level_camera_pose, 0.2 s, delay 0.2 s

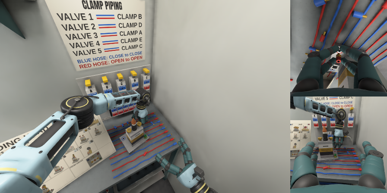R 112 463 204, -51 -7 86, 86 0 51, 112, tips 19 -66 131, 19 66 131, -19 66 131, -19 -66 131. L -37 560 422, -10 99 -10, 81 2 -59, 1, tips 19 10 129, 19 -7 128, -19 -12 130, -19 13 130. Base. Camera 1474, 0 62 78, 100 0 0
R528616301449493586586500551112t500500500i500500500m500500500r500500500 L491640355490599490581502441001t500500500i500500500m500500500r500500500 B500500500

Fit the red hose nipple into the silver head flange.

L491643355490599490581502441000m500506498r500493498
